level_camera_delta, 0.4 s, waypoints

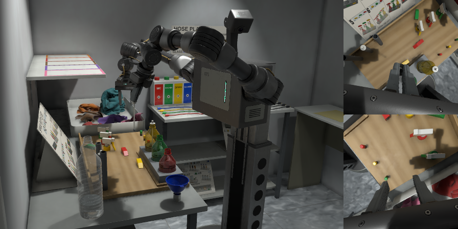R -241 473 1790, 0 99 -11, -100 0 2, 50. L -151 344 1388, -35 91 21, 53 0 85, 8. Base. Camera 695, 1 29 96, 100 -2 0

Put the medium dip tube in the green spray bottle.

R501500499 L569503520500501499498 B500500500
